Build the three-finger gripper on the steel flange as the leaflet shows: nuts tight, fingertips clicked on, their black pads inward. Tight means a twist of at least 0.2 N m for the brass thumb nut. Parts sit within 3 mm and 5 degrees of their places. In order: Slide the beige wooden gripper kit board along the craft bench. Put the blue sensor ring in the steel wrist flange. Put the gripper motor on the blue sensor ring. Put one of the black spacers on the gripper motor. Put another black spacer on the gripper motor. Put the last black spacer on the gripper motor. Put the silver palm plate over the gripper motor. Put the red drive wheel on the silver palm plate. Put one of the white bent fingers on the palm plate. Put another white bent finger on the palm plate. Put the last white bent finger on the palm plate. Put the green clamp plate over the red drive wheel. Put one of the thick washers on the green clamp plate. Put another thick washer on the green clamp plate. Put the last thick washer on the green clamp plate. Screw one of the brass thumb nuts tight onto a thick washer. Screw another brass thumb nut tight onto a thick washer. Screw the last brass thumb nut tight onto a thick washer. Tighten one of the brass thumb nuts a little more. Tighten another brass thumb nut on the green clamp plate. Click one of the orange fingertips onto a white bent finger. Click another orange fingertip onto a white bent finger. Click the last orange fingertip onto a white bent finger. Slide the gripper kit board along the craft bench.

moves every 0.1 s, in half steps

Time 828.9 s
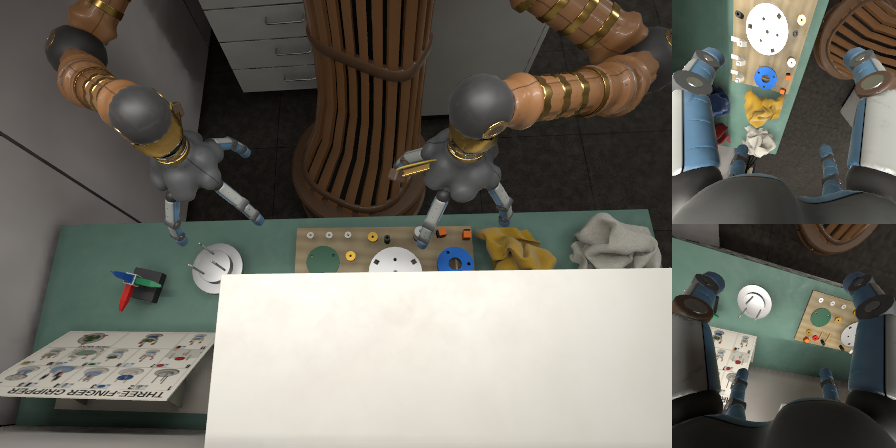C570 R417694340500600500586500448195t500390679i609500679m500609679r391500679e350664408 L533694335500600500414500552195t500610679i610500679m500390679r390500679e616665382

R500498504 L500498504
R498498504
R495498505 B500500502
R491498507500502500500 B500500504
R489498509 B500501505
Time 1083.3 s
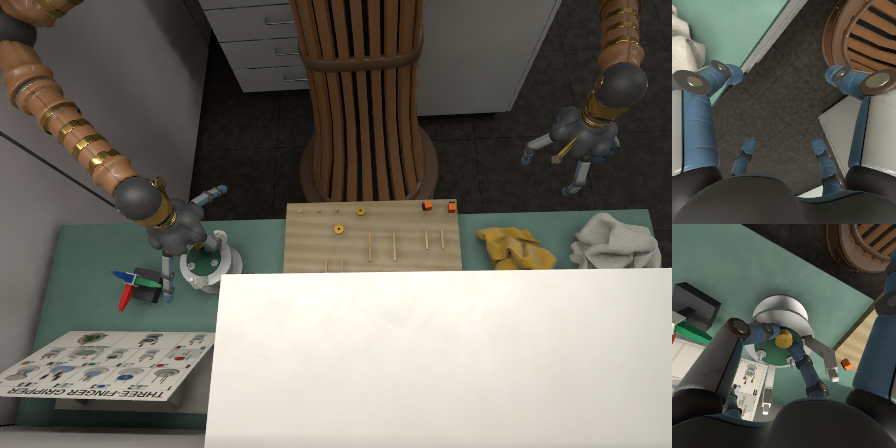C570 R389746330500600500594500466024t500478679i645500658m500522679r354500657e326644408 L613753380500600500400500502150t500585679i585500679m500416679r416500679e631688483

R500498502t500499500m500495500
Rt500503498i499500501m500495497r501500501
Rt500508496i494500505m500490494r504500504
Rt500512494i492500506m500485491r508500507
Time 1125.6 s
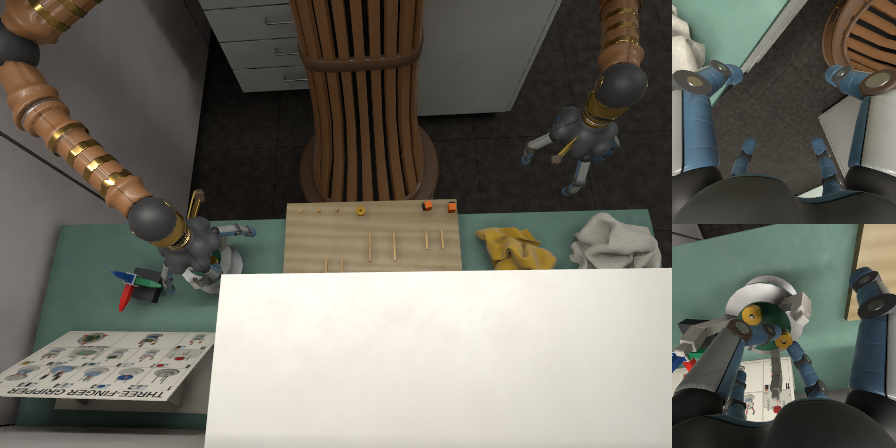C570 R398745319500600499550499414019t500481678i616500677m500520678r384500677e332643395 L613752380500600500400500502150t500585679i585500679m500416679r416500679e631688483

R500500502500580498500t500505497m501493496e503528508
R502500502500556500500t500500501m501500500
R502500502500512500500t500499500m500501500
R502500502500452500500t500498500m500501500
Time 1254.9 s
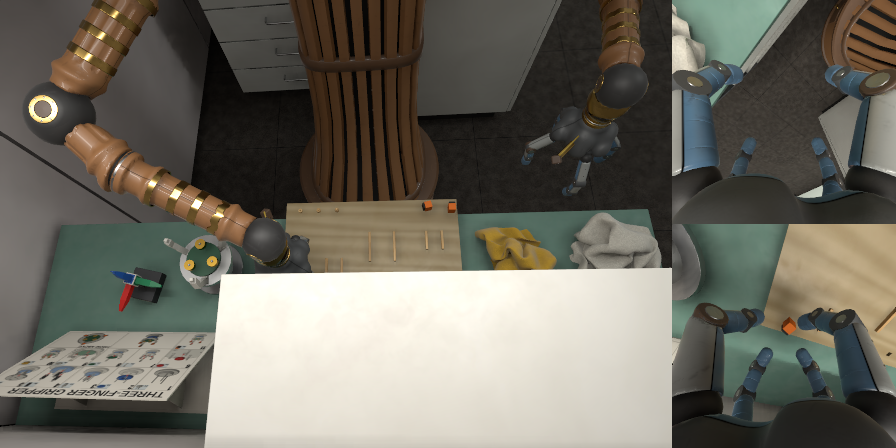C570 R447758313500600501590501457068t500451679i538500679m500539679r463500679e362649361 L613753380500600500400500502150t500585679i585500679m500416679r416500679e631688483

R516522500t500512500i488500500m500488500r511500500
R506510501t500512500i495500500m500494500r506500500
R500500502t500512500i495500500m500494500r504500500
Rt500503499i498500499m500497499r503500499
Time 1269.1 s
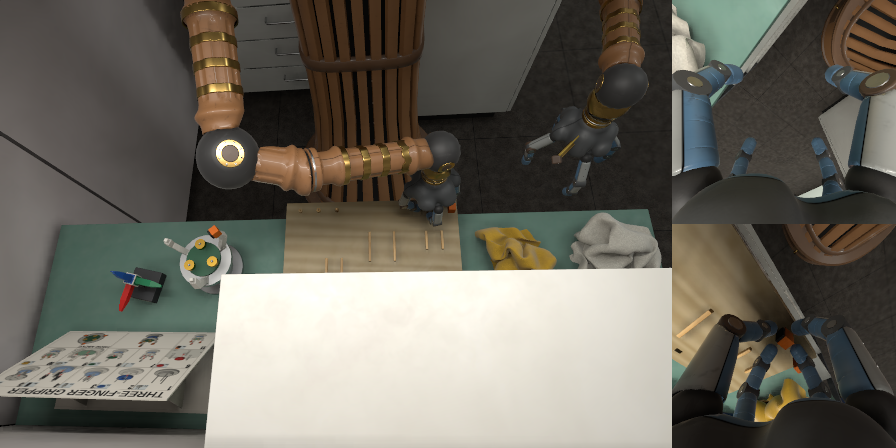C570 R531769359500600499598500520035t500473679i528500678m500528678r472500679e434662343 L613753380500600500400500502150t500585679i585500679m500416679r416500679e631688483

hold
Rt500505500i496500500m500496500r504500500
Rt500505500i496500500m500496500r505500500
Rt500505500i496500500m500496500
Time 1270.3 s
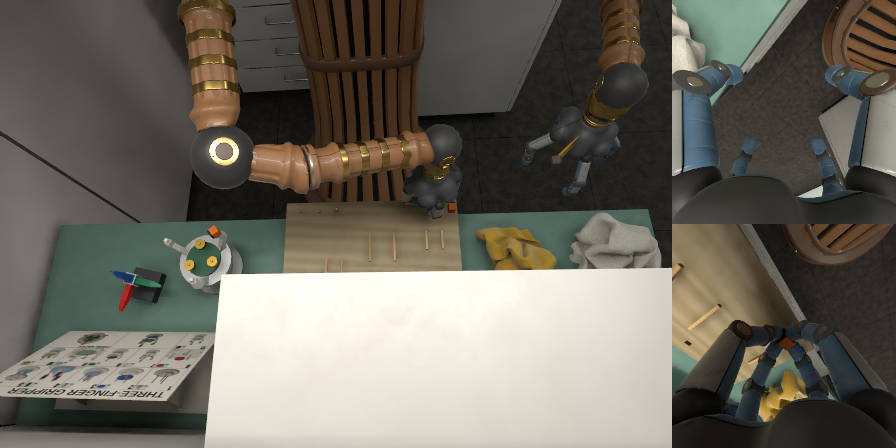C570 R531762359501600499598499520017t500483678i517500678m500520678r485500678e433659342 L613753380500600500400500502150t500585679i585500679m500416679r416500679e631688483

hold
Rt500514492i479500487m500479488r520500487
hold
R500498502i479500487
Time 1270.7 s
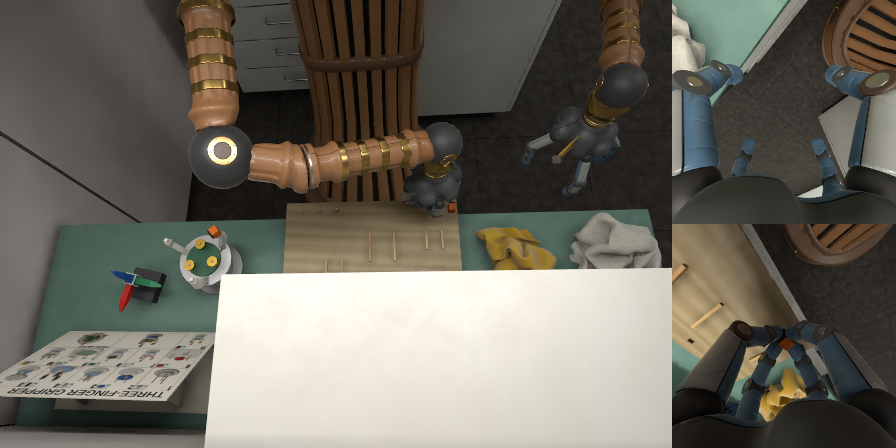C570 R531761359500600499598500520017t500483678i517500678m500520678r485500678e433658341 L613753380500600500400500502150t500585679i585500679m500416679r416500679e631688483

R486490498500504500500
R461476489500514500500
R438462478500522500500
R423454472502526500500t500515492i477500486m500477487r521500487e420476496
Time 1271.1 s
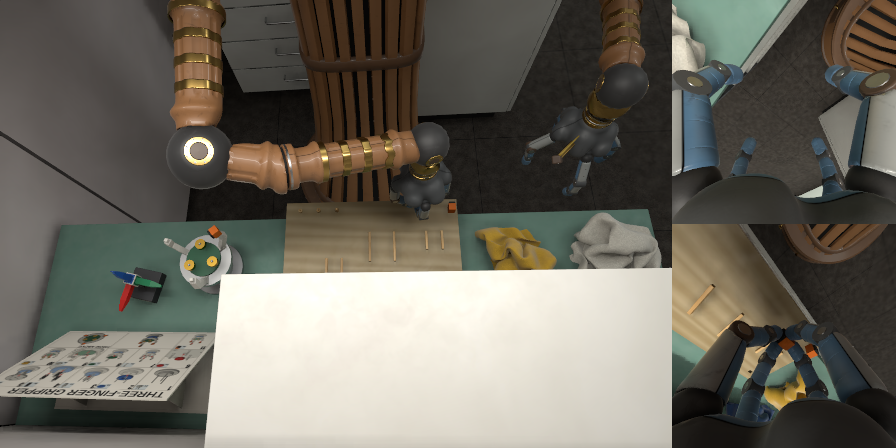C570 R522755356500600499600500509017t500483678i517500678m500520678r485500678e425656341 L613753380500600500400500502150t500585679i585500679m500416679r416500679e631688483

R417450469502528500500t500516491i476500485m500476486r522500486e413472499
R415450469500530500500t500518490i473500483m500474484r525500484e413468503
R415450469500530500500t500519489i472500482m500472483r526500483e412468507
R415448469502530502500e414470511
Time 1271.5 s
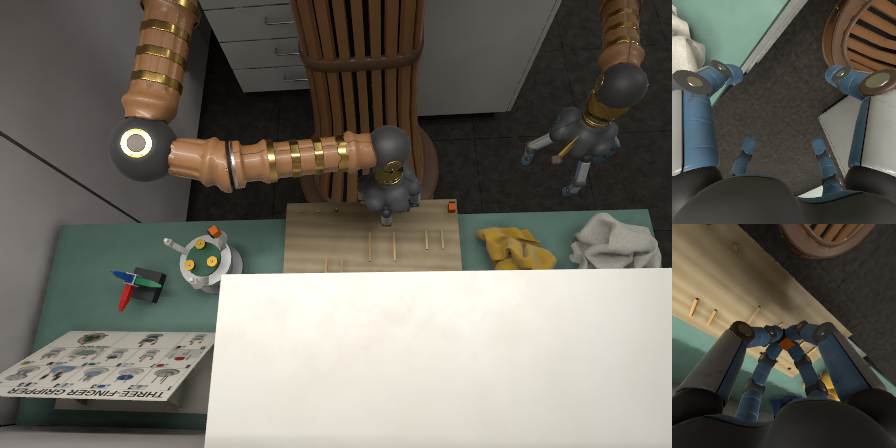C570 R503744348501600499599499486016t500484678i516500678m500520678r485500678e404649342 L613753380500600500400500502150t500585679i585500679m500416679r416500679e631688483

R415448469502530502500e417470516
R415450469500530500500e415468522
R415450469500530500500e416468526
R415450469502530502500e424468527
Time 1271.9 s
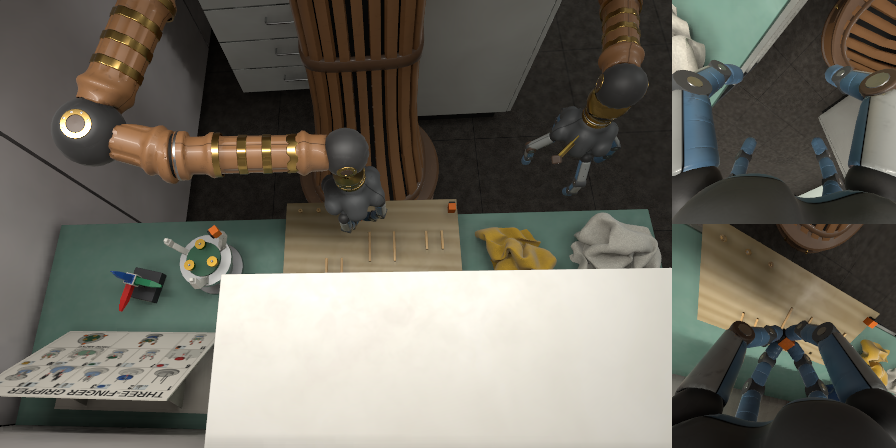C570 R484733341501600500593499463016t500484678i516500678m500520678r485500678e384642347 L613753380500600500400500502150t500585679i585500679m500416679r416500679e631688483

R415450469502530502500e426470531
R413452469500532502500e427470535
R411458467500532502500e427470539
R409466466502530500500e430476544
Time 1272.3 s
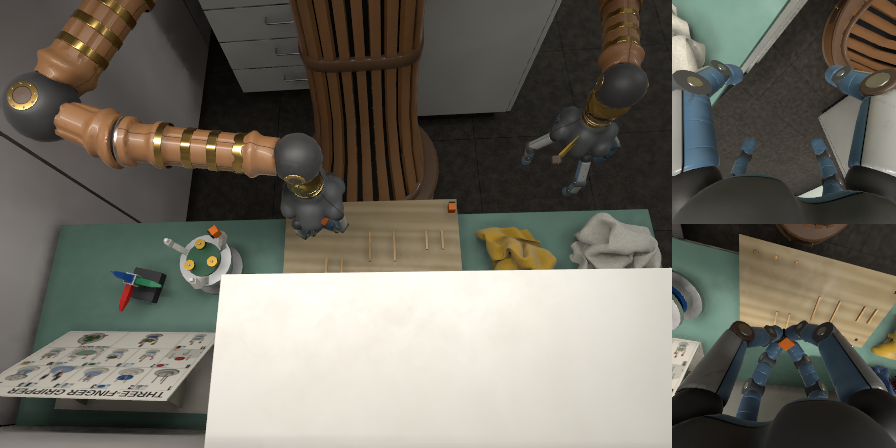C570 R465723334500600500581499442016t500484678i516500678m500520678r485500678e367635355 L613753380500600500400500502150t500585679i585500679m500416679r416500679e631688483

R406472466502530500500e431480548
R406478466500530502500e435482548
R404488464500532502500e444486547
R404494464500532500500m501472482r525501484e447494550
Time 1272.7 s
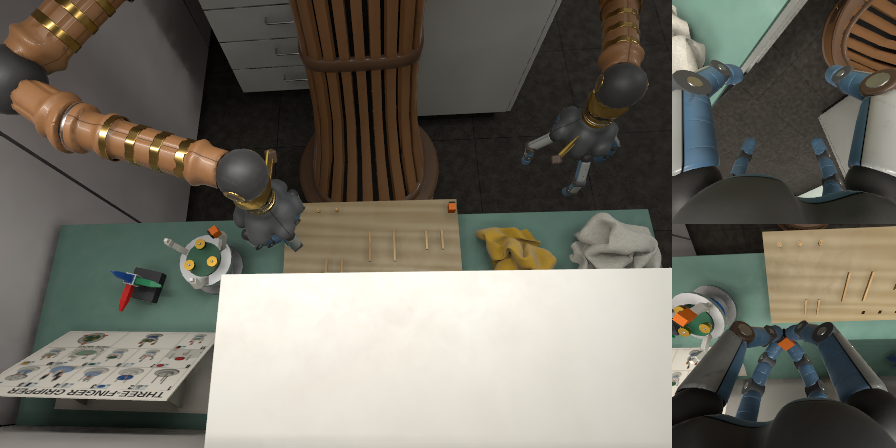C570 R444719326500600500565500424016t500484678i516500678m500520678r485500678e352631366 L613753380500600500400500502150t500585679i585500679m500416679r416500679e631688483

R404496466500530500500e454498549
R404498466500528502500e458496545
R402500465500526502500e462496544
R404502464500526502500e464494542
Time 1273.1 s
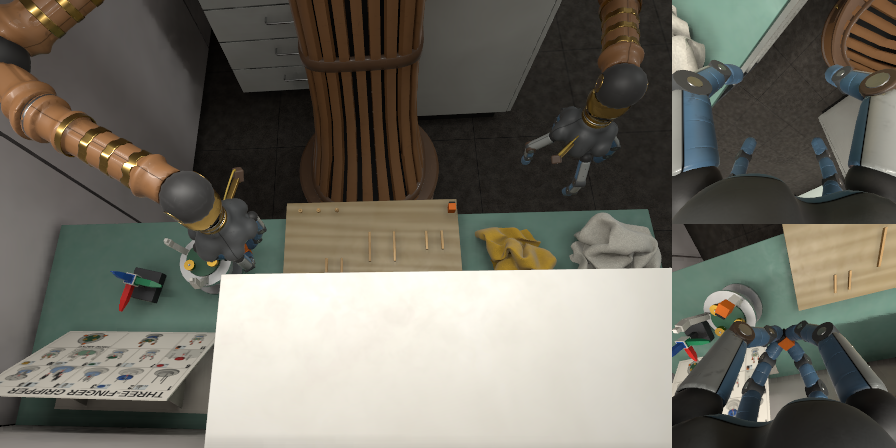C570 R423719317500600501547500412016t500484678i516500678m500520678r485500678e341631378 L613752380500600500400500502150t500585679i585500679m500416679r416500679e631688483

R404504464500528500500e473498535
R404508466500532502500e473504537
R407510468498532502500e480504530
R413514469498530502500e485508524
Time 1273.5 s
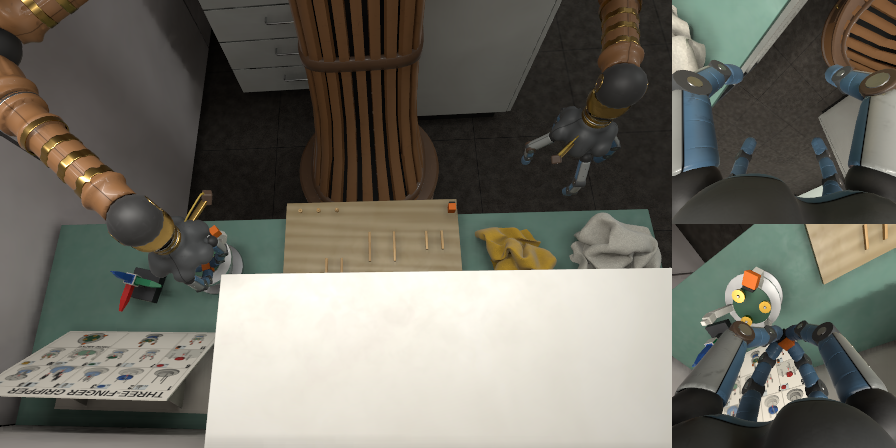C570 R402721309500600501525501403016t500484678i516500678m500520678r485500678e335631386 L613753380500600500400500502150t500585679i585500679m500416679r416500679e631688483

R425516472500526502500e490510517
R446516481500520500500i472499481m501471481r524501484e495508509
R467514490498512500500e497506506
R486506496498504502500e500506502
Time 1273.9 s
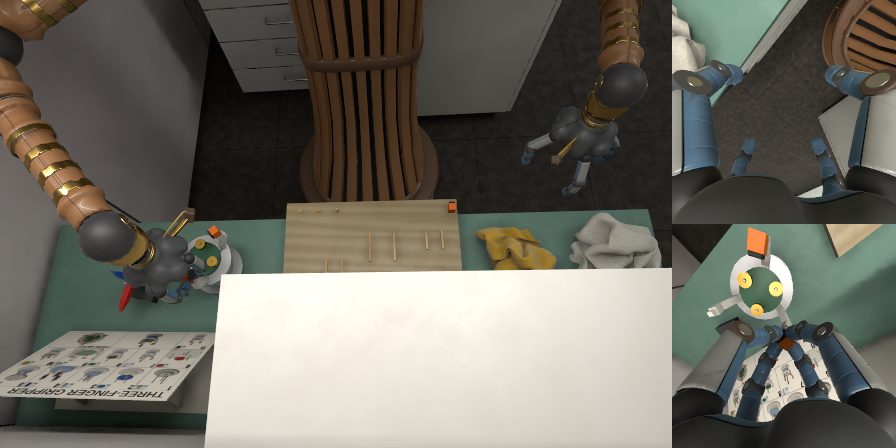C570 R391725305501600501513501401016t500484678i516500678m500520678r485500678e333633389 L613752380500600500400500502150t500585679i585500679m500416679r416500679e631688483

hold
hold
hold
hold
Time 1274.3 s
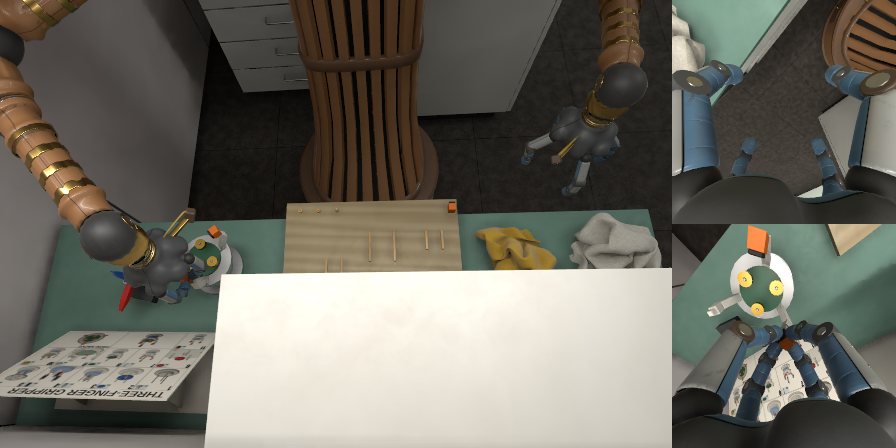C570 R392725305500600500513500401016t500484678i516500678m500520678r485500678e333633389 L613753380500600500400500502150t500585679i585500679m500416679r416500679e631688483

R501502504
R503506504
R503508504
R501506504
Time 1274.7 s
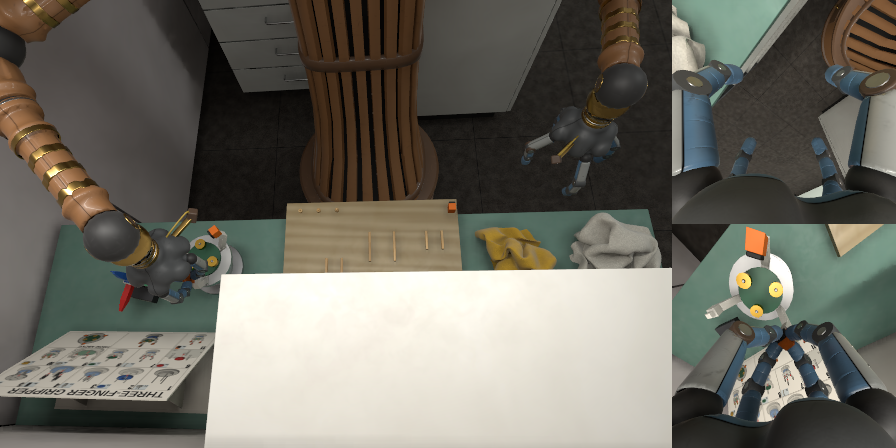C570 R392726306500600500513500401016t500484678i516500678m500520678r485500678e334634389 L613753380500600500400500502150t500585679i585500679m500416679r416500679e631688483

R500506504
R500506502t499519488r523501485
R500506502
R502508502
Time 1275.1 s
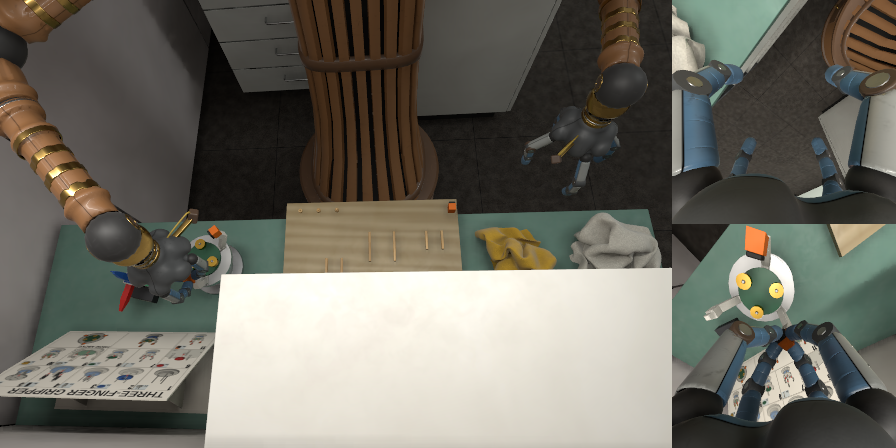C570 R392728306500600500513500401016t500484678i516500678m500520678r485500678e334635389 L613752380500600500400500502150t500585679i585500679m500416679r416500679e631688483

R502506502
hold
hold
R502506502
R502512502
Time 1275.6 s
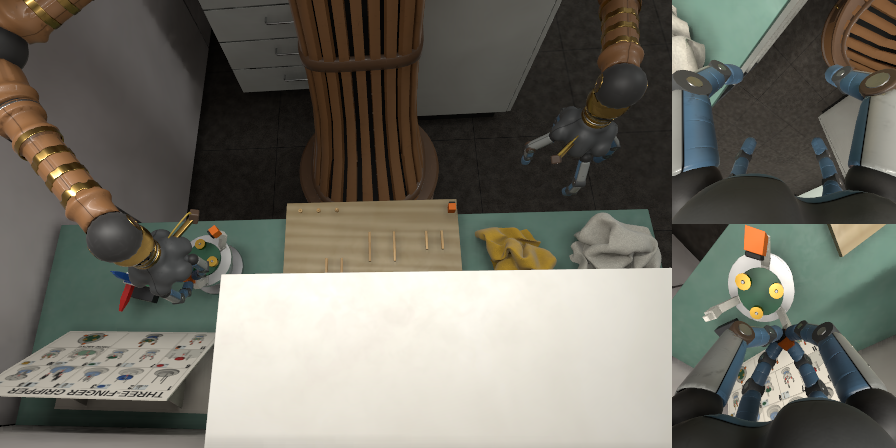C570 R392728306500600500513500401016t500484678i516500678m500520678r485500678e334635389 L613752380500600500400500502150t500585679i585500679m500416679r416500679e631688483

R502516500
R502518500
R502514502
R502516502
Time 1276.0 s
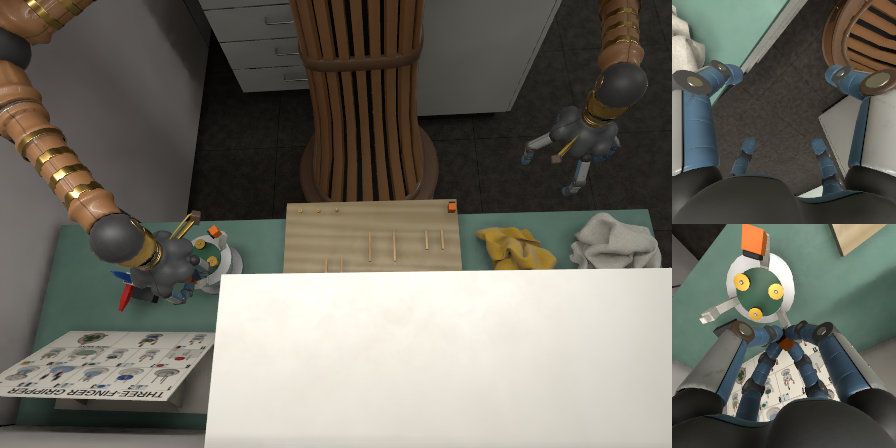C570 R392730306499600500513500401016t500484678i516500678m500520678r485500678e334636389 L613753381500600500400500502150t500585679i585500679m500416679r416500679e631688483

hold
Ri473500483m500473484r527500482
R500512502
R500508502
R502502502
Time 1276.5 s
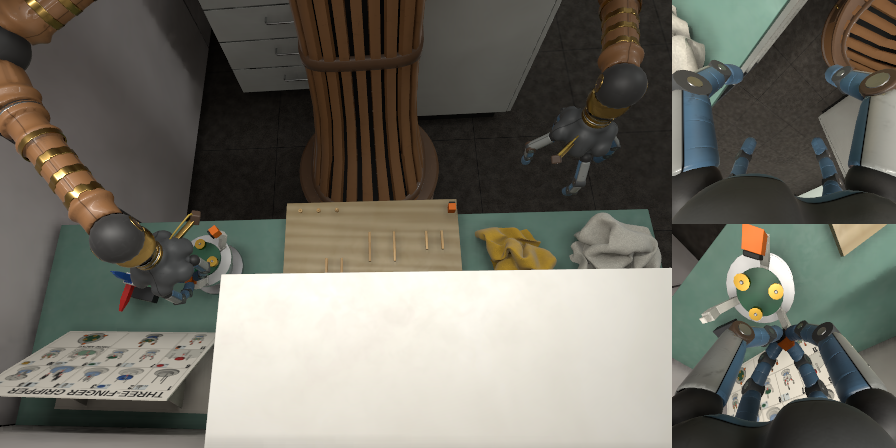C570 R392730306500600500513500401016t500484678i516500678m500520678r485500678e334636389 L613753380500600500400500502150t500585679i585500679m500416679r416500679e631688483

R502498502
R502496502
R502494502
hold
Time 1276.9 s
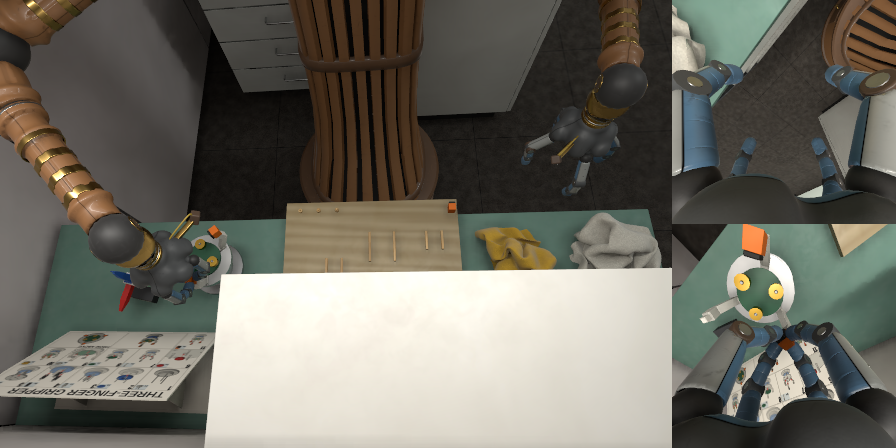C570 R392730306500600500513501401016t500484678i516501678m500520678r485500678e334636389 L613752380500600500400500502150t500585679i585500679m500416679r416500679e631688483

hold
R502502502e503496494
R502508502
R502512502
